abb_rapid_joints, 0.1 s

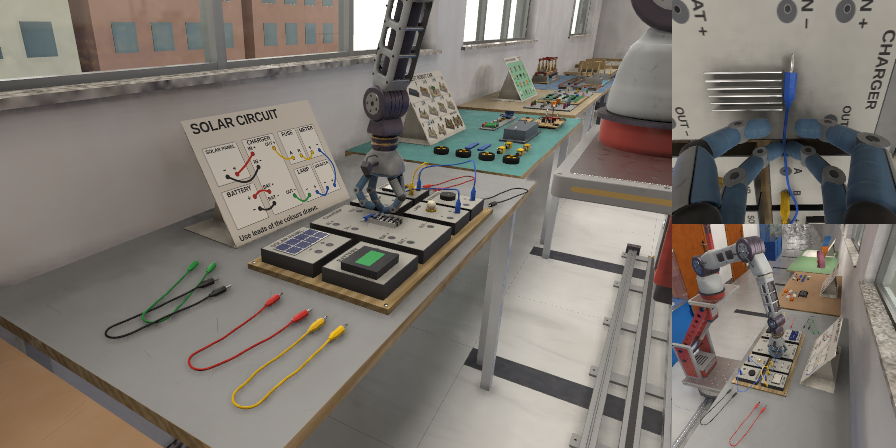R joints 21 65 97 1 17 -22, 627 -196 50, 1 0 -100, 100 1 1, 22, tips 18 -20 130, 18 18 128, -18 8 145, -18 -8 145. Torso joints 626. Base. Camera 128 772 451, 51 -78 -37, -84 -54 -1
MoveAbsJ [20.8,65.1,97.4,0.7,17.1,-21.9], vmax, fine, tool0;
g_MoveTo 22.0;
Set_thumb [18.4,-19.8,130.5];
Set_index [18.4,18.2,127.9];
Set_middle [-18.4,8.3,145.2];
Set_ring [-18.4,-8.3,144.8];
Set_torso [625.9];
Set_base [0.0,0.0,0.0];

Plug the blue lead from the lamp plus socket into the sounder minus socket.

MoveAbsJ [20.8,64.7,97.7,0.7,17.3,-21.9], vmax, fine, tool0;
g_MoveTo 22.1;
Set_thumb [18.4,-20.5,130.3];
Set_index [18.4,17.4,127.9];
Set_middle [-18.4,0.9,141.8];
Set_ring [-18.4,-1.1,141.5];
